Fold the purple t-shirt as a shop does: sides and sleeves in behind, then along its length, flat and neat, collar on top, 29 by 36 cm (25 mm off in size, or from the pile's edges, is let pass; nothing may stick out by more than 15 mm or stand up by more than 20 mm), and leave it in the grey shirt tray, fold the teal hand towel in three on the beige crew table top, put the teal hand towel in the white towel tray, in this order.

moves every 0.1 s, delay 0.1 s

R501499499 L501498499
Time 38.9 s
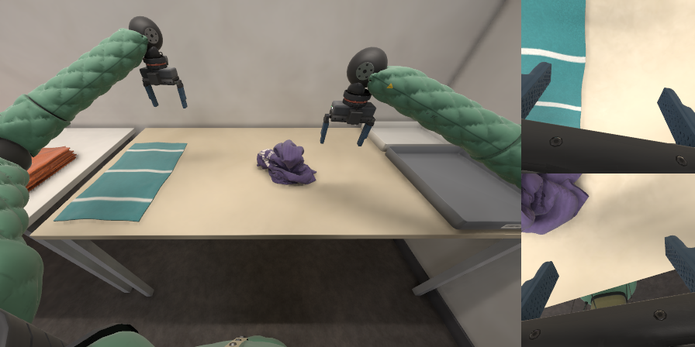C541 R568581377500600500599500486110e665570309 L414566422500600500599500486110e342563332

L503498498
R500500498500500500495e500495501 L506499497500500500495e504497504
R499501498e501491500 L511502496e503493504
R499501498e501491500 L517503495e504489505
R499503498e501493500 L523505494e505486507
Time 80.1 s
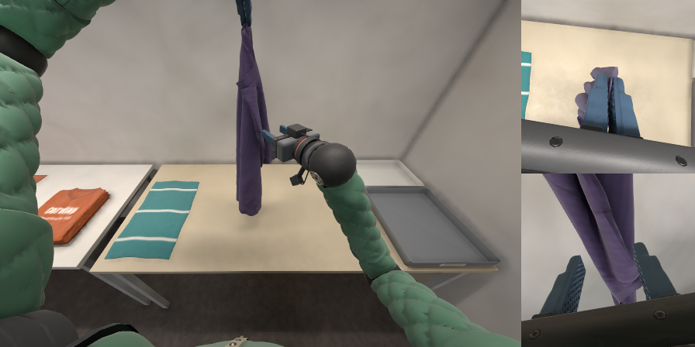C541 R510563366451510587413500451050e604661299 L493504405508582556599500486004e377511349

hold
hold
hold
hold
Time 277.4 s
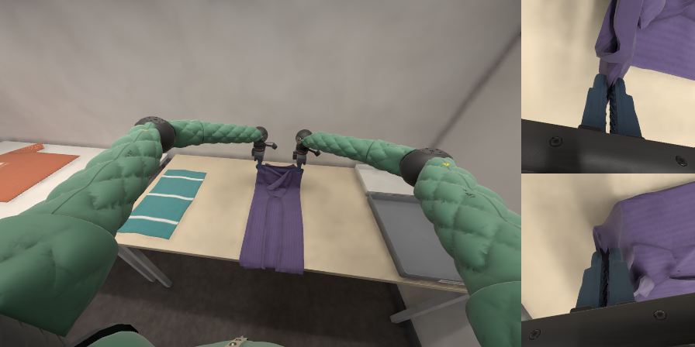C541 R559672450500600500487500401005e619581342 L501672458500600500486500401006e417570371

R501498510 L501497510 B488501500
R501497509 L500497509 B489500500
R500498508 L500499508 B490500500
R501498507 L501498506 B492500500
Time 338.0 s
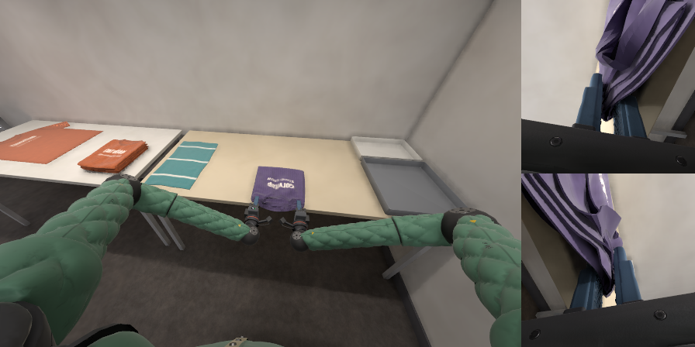C541 R551682397514505599500400505012e646612313 L497682404515504599500600496012e384611350

R500503499 L500504499
R500502499500500500500e496500504 L500503499
R500501499
hold
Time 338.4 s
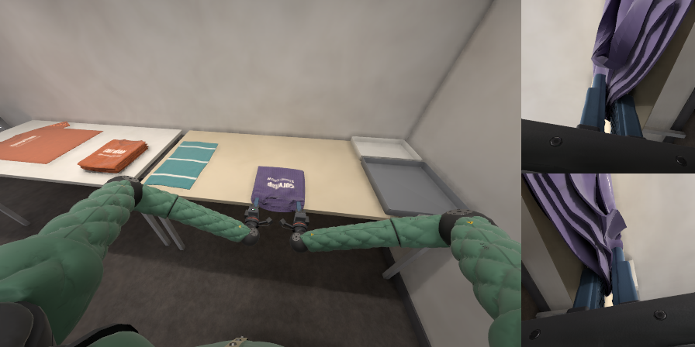C541 R551684397514505599500400505009e645613313 L497684404515504599500600496007e384612349

hold
hold
R500497500499500500500 L499497499499500500500
R500495500498500501500 L499496500498500501500
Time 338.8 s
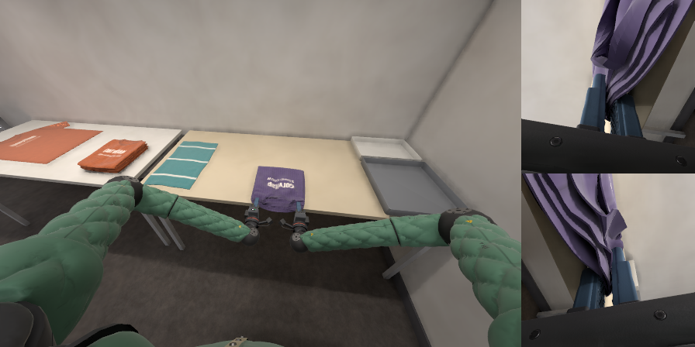C541 R551684397514505599500400505009e645613314 L497684404515504599500600496007e384612349

R501492500496500501500 L500493500496500501500
R501490500495500501500 L500490501495500501500
R501488501494500501500 L500487501493500501500
R500488501493500501500 L500487501493500501500e495486504
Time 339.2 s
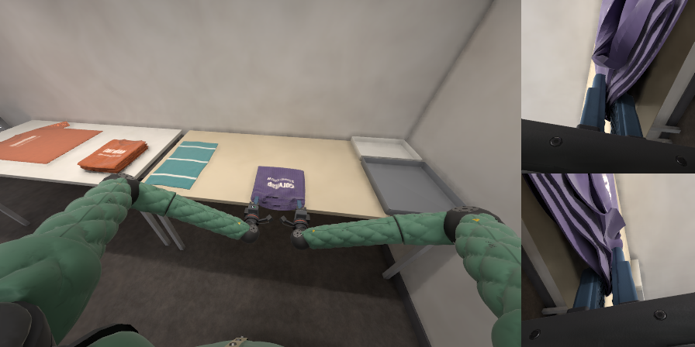C541 R552681397514511598502401511009e647610313 L497682405515510598498599490007e382610350

R501487502492500501500 L500486502492500501500e497485505
R502486502492500501500 L499486502492500501500e496485504
R501485503493500501500 L499486502493500501500e496485504
R501485503493500501500 L500485503493500501500
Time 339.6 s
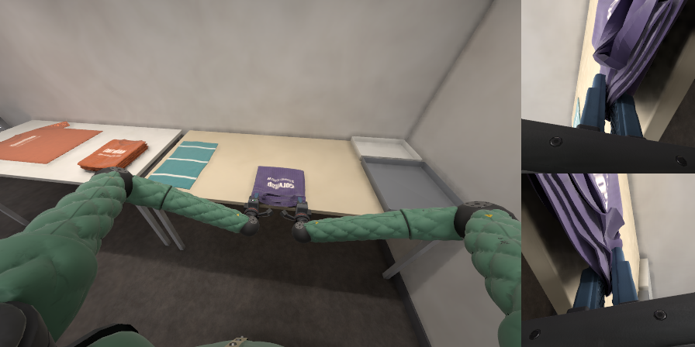C541 R552677398514522597503402522009e650605313 L497677406514522597497598479007e380604351

R500484505492500501500 L501484506493500501500
R502483507492500501500e503482505 L501483508492500501500
R501482509492500501500e502480507 L501482509492500501500
R502481511492500501500 L501481509492500501500
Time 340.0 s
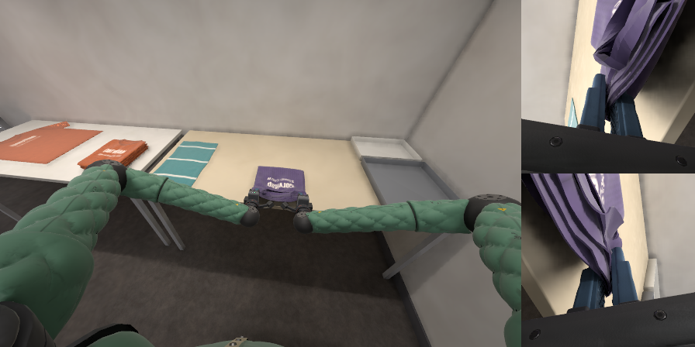C541 R553671401513532594505405532008e653598314 L497671409514532594496595469007e377597352

R501481512492500501500 L502480511492500501500
R502481512492500501500 L502480512492500501500
R501480512492500501500 L503480513492500501500e503477508
R502479513491500501500 L502480513491500502500e504477508
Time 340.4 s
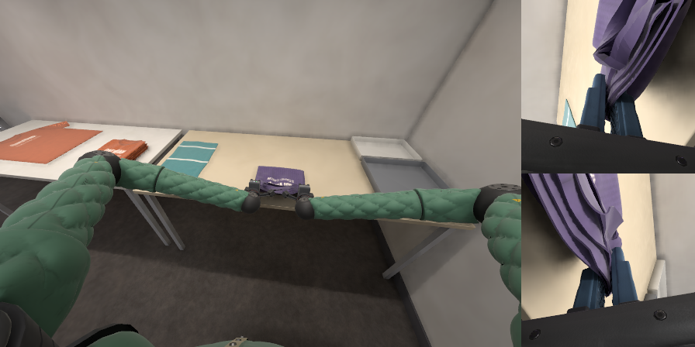C541 R553663406513543589506410542008e654590315 L498663414513542590494591458007e376589353

R501479513491500501500 L502479513491500502500e504479507
R502479513492500501500 L502479513492500501500e503480506
R501479513492500501500 L502479513492500501500
R502479513492500501500 L502480513492500501500
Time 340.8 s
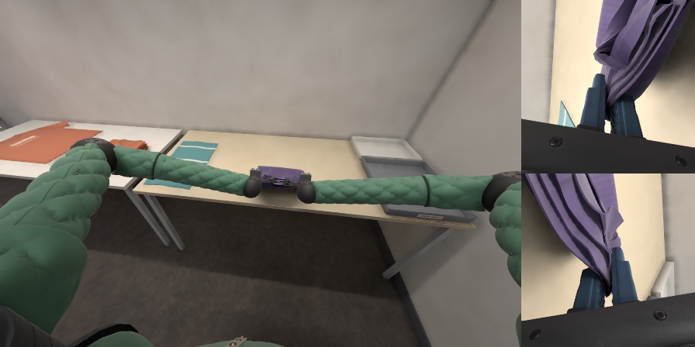C541 R554655412512553584507415553008e655582317 L499655419513553584493585448007e376580356

R502480513492500501500e496480508 L502479513492500501500
R502479513493500501500e494480509 L502479513493500501500
R502479513493500501500 L502479513493500501500
R502479514492500501500 L502479514493500501500
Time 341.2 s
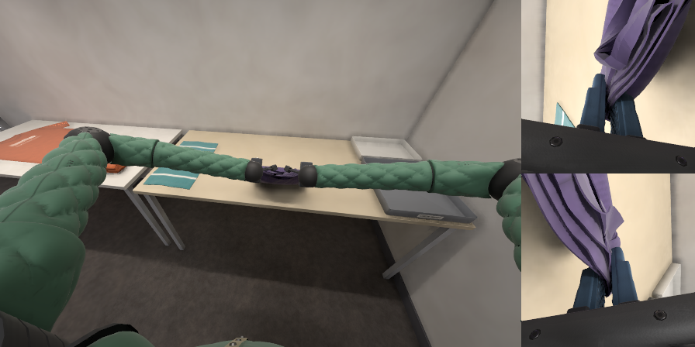C541 R555648418511562578509422562008e655573319 L500648425512562578491579439007e377572357

R502479515492500501500 L502479514492500501500
R501479515493500501500 L502478514492500501500
R502479515493500501500 L502478515493500501500e512482507
R502479514493500501500 L502478515493500501500e512482507
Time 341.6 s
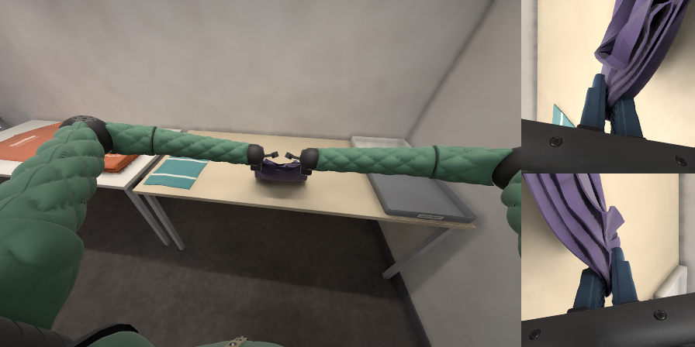C541 R555640424510570571510429570008e653566321 L501639431511570571490571431007e378564358

R503478515493500501500e491483509 L502479515493500501500e512485507
R503480514493500501500e493490507 L502479514493500501500e512488506
R502478515494500501500e489486510 L502478514494500501500e513488506
R501481514493500501500 L502480513494500501500e513489506
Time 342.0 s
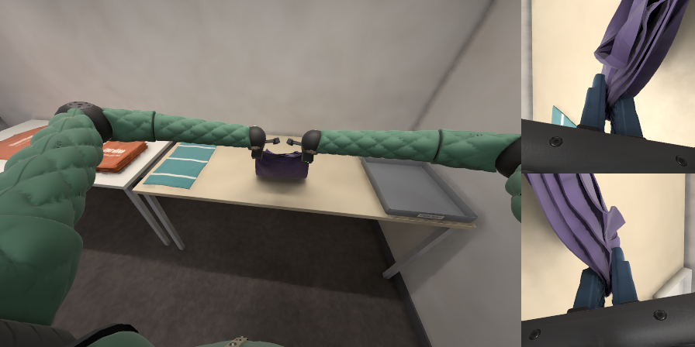C541 R557631431509577563511436576008e652558323 L502630438510577563489564424007e381555360

R501478514494500501500 L502480513494500501500
R502480513493500501500 L501479513493500501500
R502479513494500500500 L502479513493500501500
R502478513493500501500 L502477513494500501500
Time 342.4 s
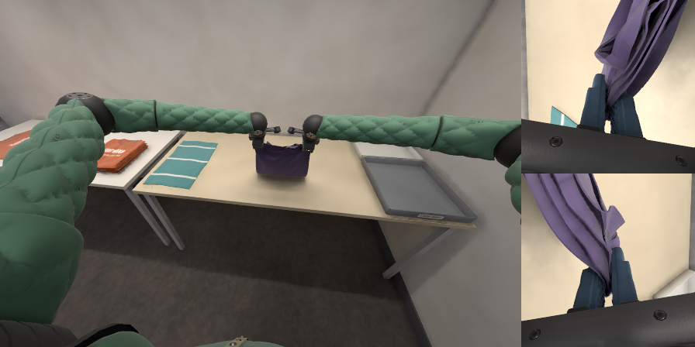C541 R557624437507583556512444582008e649552325 L502623444509582556488557418007e384550361

R502477514493500501500 L502477514493500501500
R503476514493500501500 L502476514493500501500
R502476514493500501500 L502476514493500501500
R502477513493500501500 L502477513493500501500e521493508
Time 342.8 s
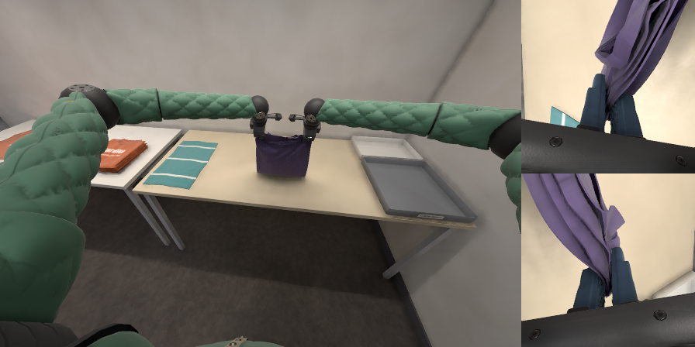C541 R558615443506588547512452587008e645548327 L503614450507588548488548413007e389546362

R501479512494500500500 L502479511494500501500e521495508
R501482510495500500500 L501482509495500501500e519497507
R501487506 L501487506
R501490504498500500500 L501489504498500500500
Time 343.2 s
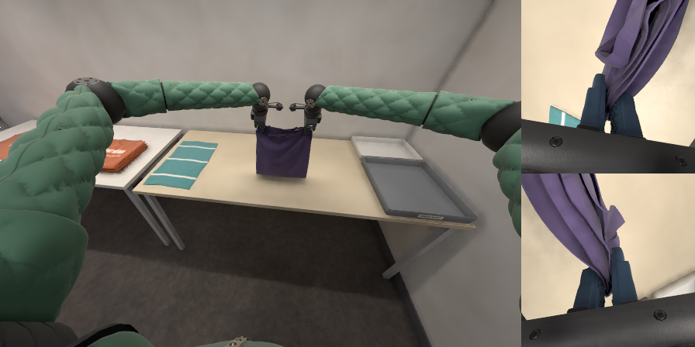C541 R559608448505592540512460591008e640545330 L504608455506591540487541410007e393542364

L500494501
R500497499
hold
hold
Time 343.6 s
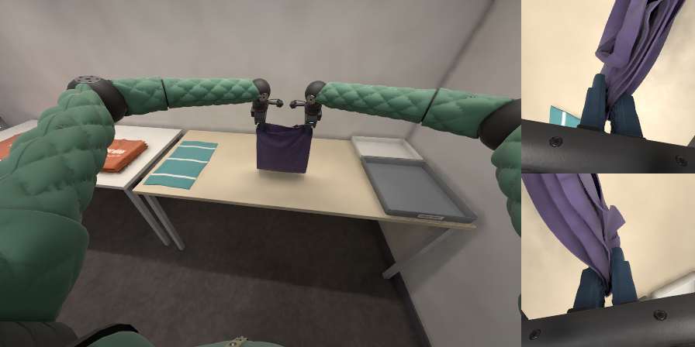C541 R559607449506592539512461591008e639544331 L504606456506592539487540409007e395541364

hold
hold
hold
hold
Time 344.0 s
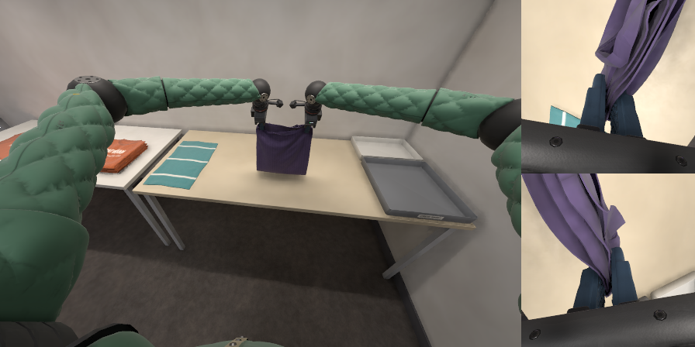C541 R559607449506592539512461591008e639544331 L504606456506592539487540409007e395541364

hold
hold
hold
hold
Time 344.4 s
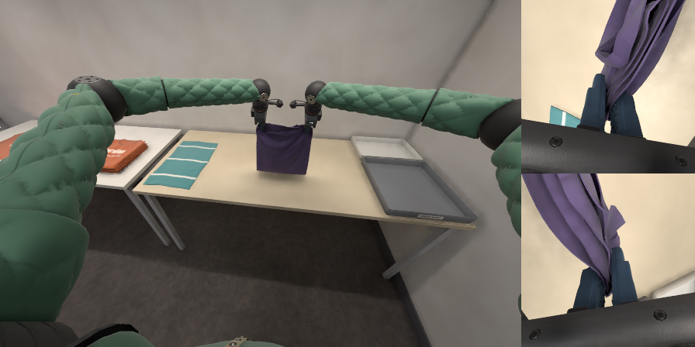C541 R559607449506592539512461591008e639544331 L504606456506592539487540409007e395541364

hold
hold
hold
R500495499e492501506 L500495499e510502504
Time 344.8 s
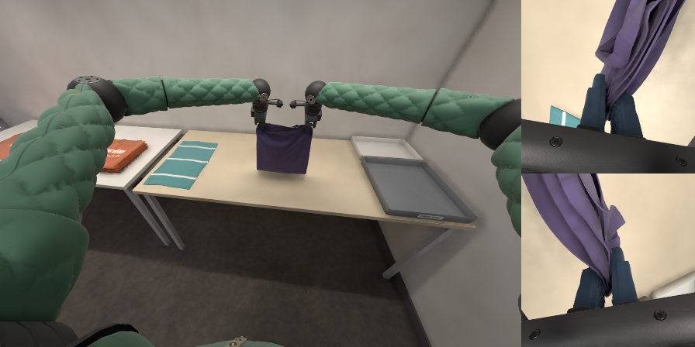C541 R559607449506592539512461591008e639544331 L504606456506592539487540409007e395541364

R500487499e492494506 L500487499e510495504
R499478498e492487506 L500478498e509488504
R499471498e492483506 L500472497e509484504
R500473498e492484506 L500474497e510485504
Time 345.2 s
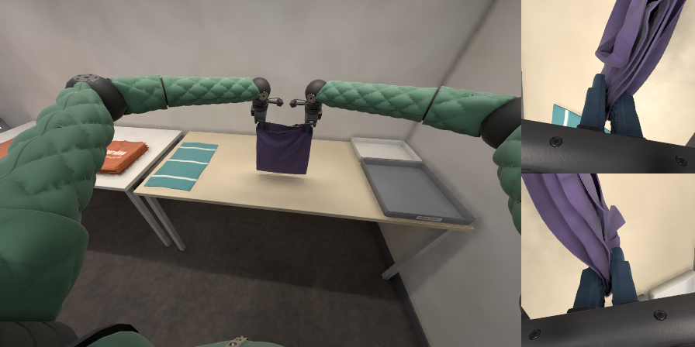C541 R559606449506592539512461591008e639544331 L504605456506592539487540409007e395542364

R500478498e492488506 L500478499e510488505
R500480499e492488507 L500480500e510488505
R500478500e492484507 L500477500e510485505
R500477499e492483506 L500477498e509483504
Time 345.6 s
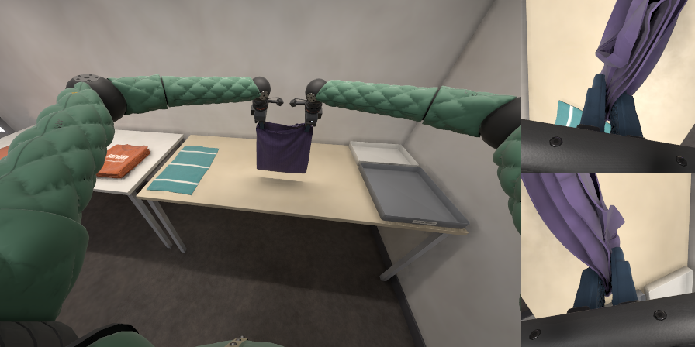C541 R559605449506592539512461591008e639544331 L504605456506592539487540409007e395542364

R500483498e492487506 L499483497e509487504
R500490498e492495507 L499490498e510496505
hold
L500499499
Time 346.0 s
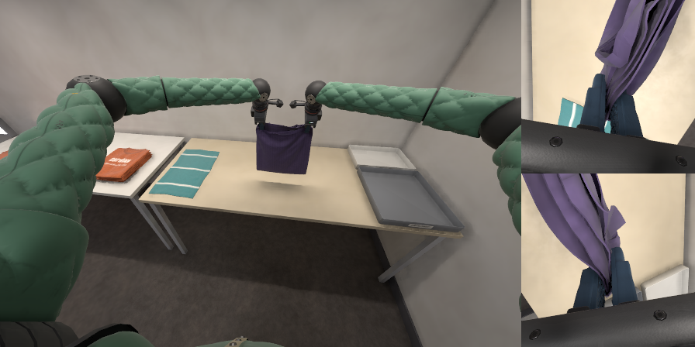C541 R559607449506592539512461591008e639544331 L504606456506592539487540409007e395541364

R500499499
hold
hold
hold
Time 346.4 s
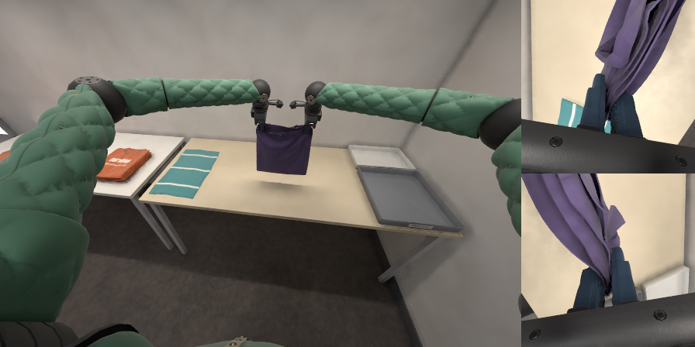C541 R559607449506592539512461591008e639544331 L504607456506592539487540409007e394542364

B501500499
B502501498
B503501497
B505501496
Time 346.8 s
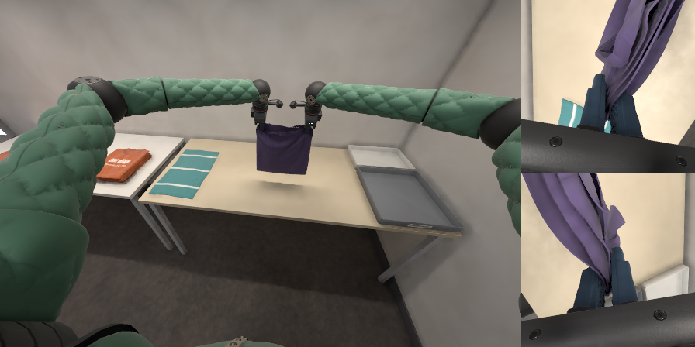C541 R559607449506592539512461591008e639543331 L504606456506592539487540409007e394542364

B506501494
B507502493
R500498498 B509502492
B510502491
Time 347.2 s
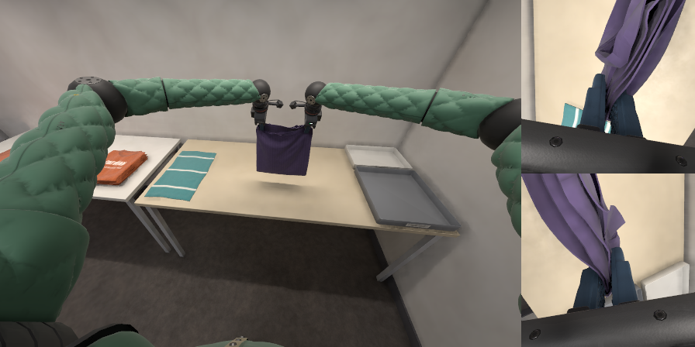C541 R559607449506592539512461591008e639544331 L504607456506592539487540409007e394542363

B511502489
B513503488
B514503487
B515503487
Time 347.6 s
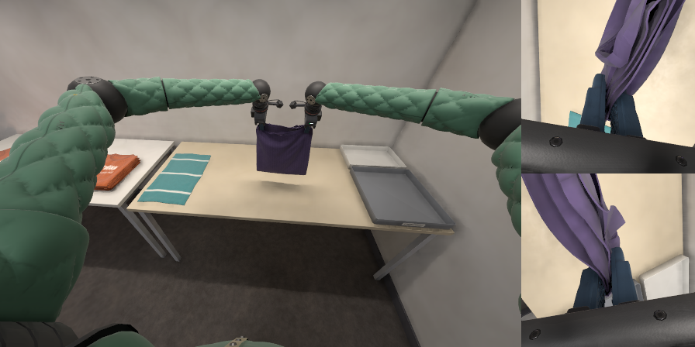C541 R559607449506592539512461591008e639544331 L504606456506592539487540409007e394542363

B516504486
B517504484
B518504483
B519504483
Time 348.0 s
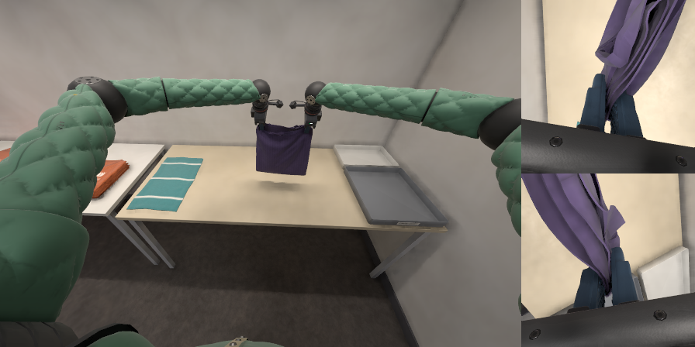C541 R559607449506592539512461591008e639544331 L504607456506592539487540409007e394542362

B520504482
B520504481
B521505480
B522505479
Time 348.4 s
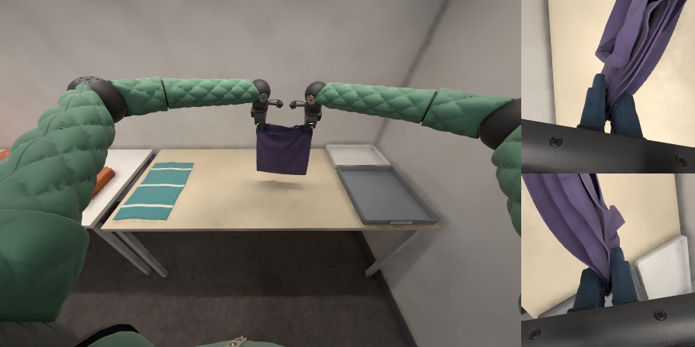C541 R559607449506592539512461591008e639544331 L504607456506592539487540409007e394542362

B523505479
B524505479
B523505479
B524505477
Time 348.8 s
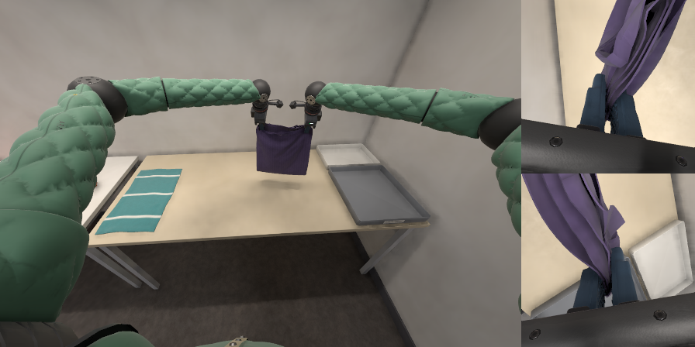C541 R559607449506592539512461591008e639544331 L504607456506592539487540409007e393542362

B524505477
B526505477
B525505477
B525505476
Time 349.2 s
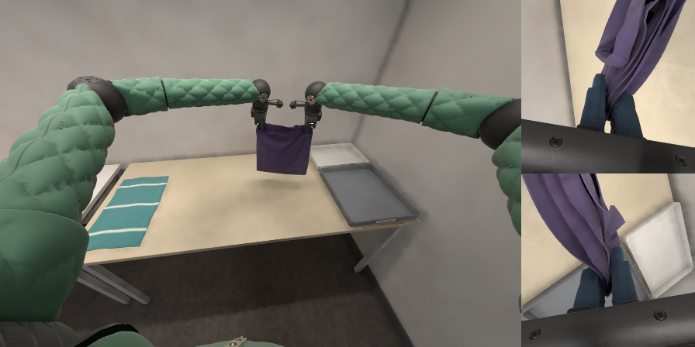C541 R559607449506592539512461591008e639543331 L504606456506592539487540409007e393542362

B525506477
B526506476
B526505476
B525505477
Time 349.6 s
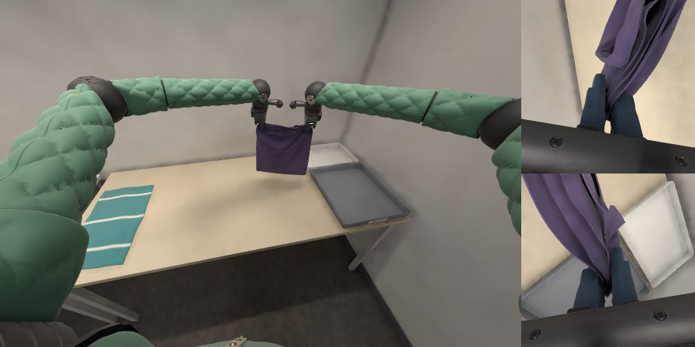C541 R559607449506592539512461591008e638543331 L504607456506592539487540409007e393541362

B525505478
B524505478
B524505477
B524505478
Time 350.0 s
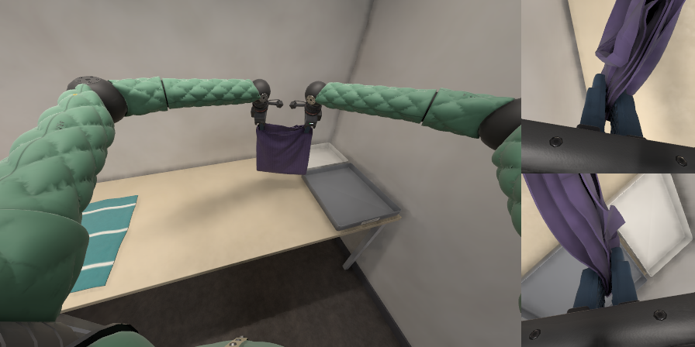C541 R559607448506592539512461591008e639543330 L504607455506592539487540409007e393541362

B524505478
B523505479
B522505479
B521505480
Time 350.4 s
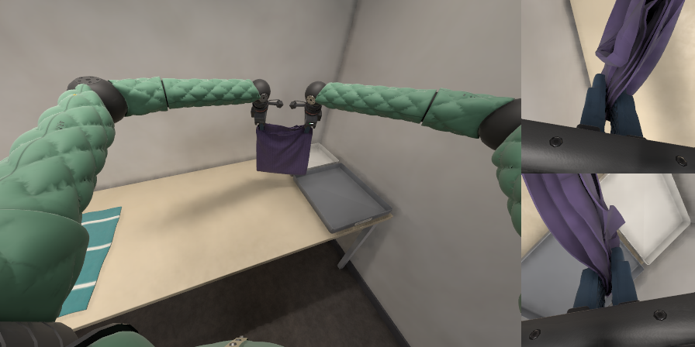C541 R559607449506592539512461591008e639543330 L504607456506592539487540409007e393542362

B521505481
B520504482
B519504483
B518504483
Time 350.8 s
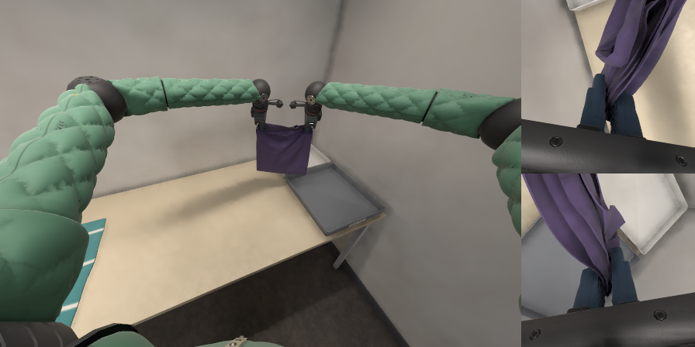C541 R559607448506592539512461591008e639543330 L504607455506592539487540409007e394541362

B517504484
B515503486
B515503486
B514503487
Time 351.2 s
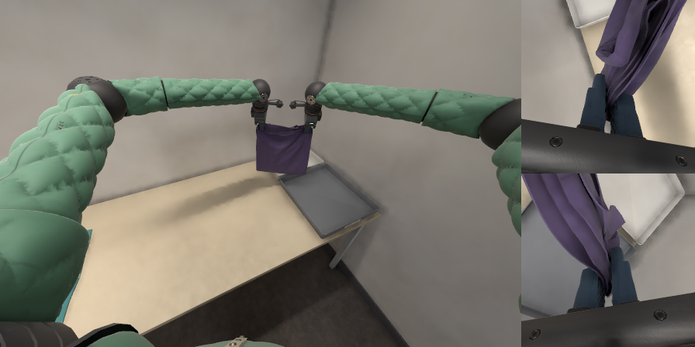C541 R559607448506592539512461591008e639543330 L504607455506592539487540409007e394541362

B513503488
B512503489
B510502491
B509502492
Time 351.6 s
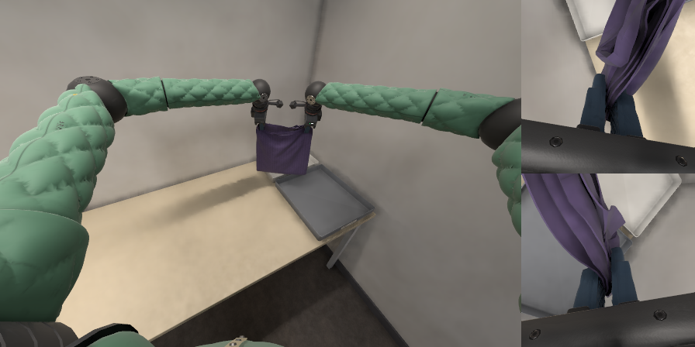C541 R559607448506592539512461591008e639543330 L504607456506592539487540409007e394541363

B507502493
B506502494
B505501495
B504501497
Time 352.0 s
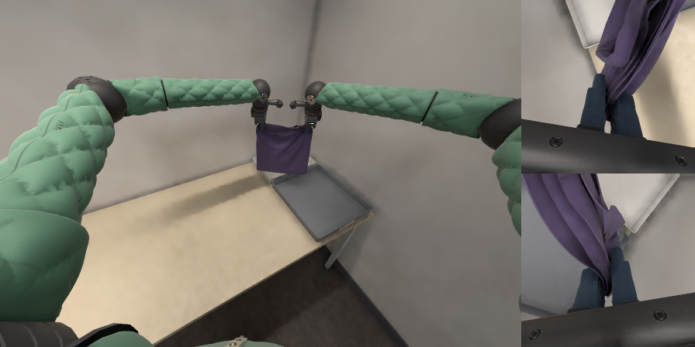C541 R559607448506592539512461591008e639543330 L504607455506592539487540409007e394541363

B502500498
hold
hold
hold
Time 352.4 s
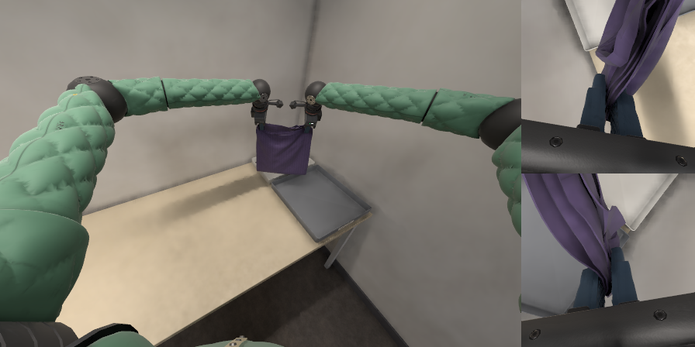C541 R559607448506592539512461591008e639543330 L504607455506592539487540409007e394541364

hold
hold
hold
hold
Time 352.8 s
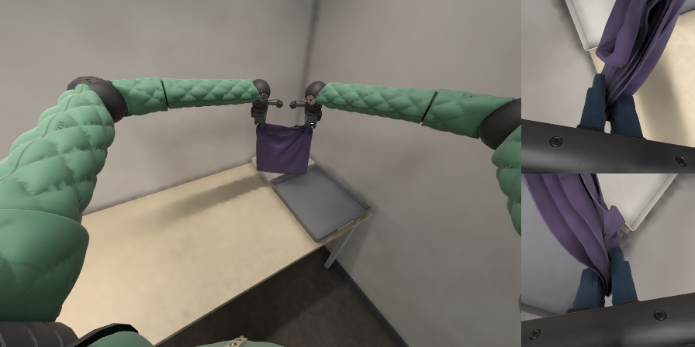C541 R559607449506592539512461591008e639543331 L504607456506592539487540409007e394542364

hold
L500498498
R500498498
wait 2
R502499500500499500500 L501499498500499500500
R504499502500498500500 L504499498500498500500
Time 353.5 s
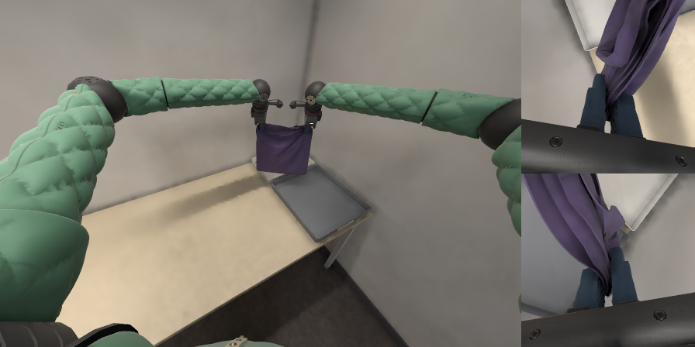C541 R559607449506592539512461591008e639543331 L504607456506592539487540409007e394542364

R506499503500497500500 L506500497500497500500
R507499504499497500500 L507499497499496500500
R509500504499496500500 L507499497499496500500
R509500505499495500500 L508499497499496500500
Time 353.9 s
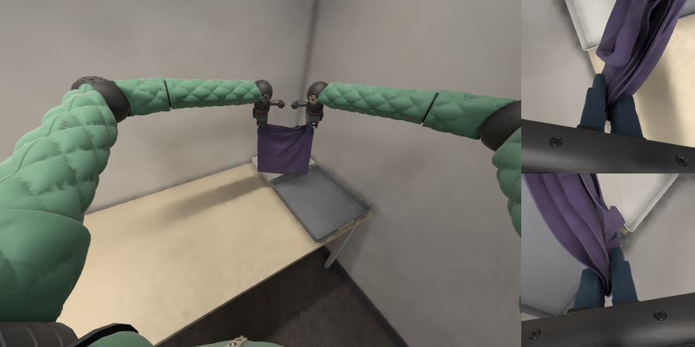C541 R561607450504592538509462592008e640544330 L506607455505592539491539408007e397542365

R509500505500495500500 L508500496499495500500
R509499506500495500500 L509500496499495500500
R510499507499495500500 L509500496500495500500
R510499508499494500500 L511500496500494500500
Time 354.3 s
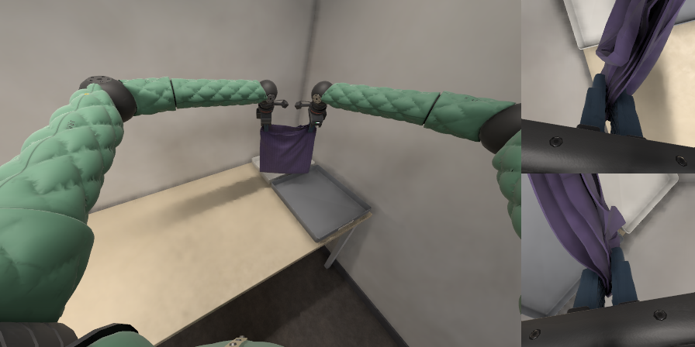C541 R565608453502593538502462593008e641546330 L510608454502593538497538407007e400542366

R510500508499494499500 L511501496499494500500
R510501508499494499500 L511501496499494500500
R510501508499494500500 L512501495499493499500
R511500508499493500500 L513500495499493499500e525505507
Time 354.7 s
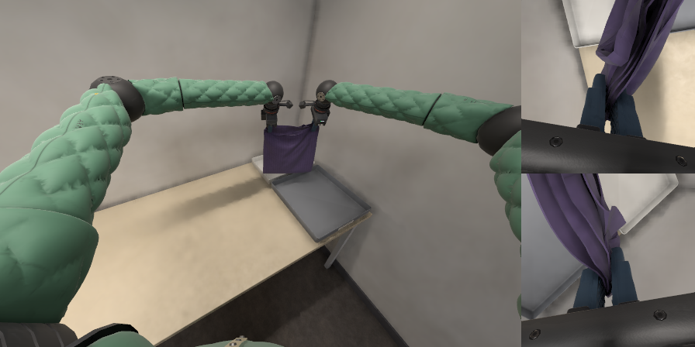C541 R569609457499593536494464593008e640548330 L514609453499593537505537407007e405542368

R511500509499493500500 L512500495499493500500e524505506
R510499509499493500500 L513500495499493500500e527506507
R510500509500493499500 L513501495499493500500e525508506
R511500509500493499500 L512500495499493500500e526506506
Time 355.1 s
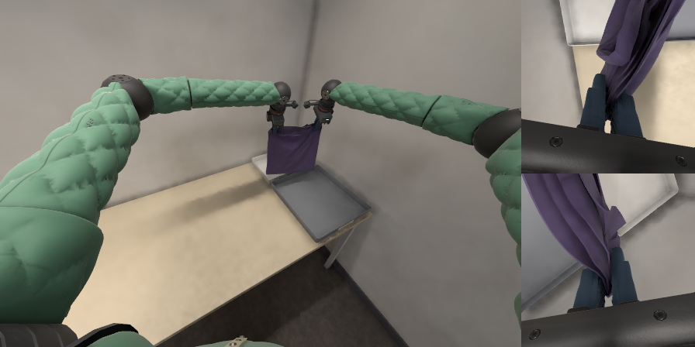C541 R574610461495594534485466593008e640550331 L520610452496594535515535408007e412542369

R510500509499493500500 L513500495499493499500
R510500508499493500500 L512500496499493499500
R509501508499494499500 L512501496498494500500
R509500508499494499500 L513501495499494500500
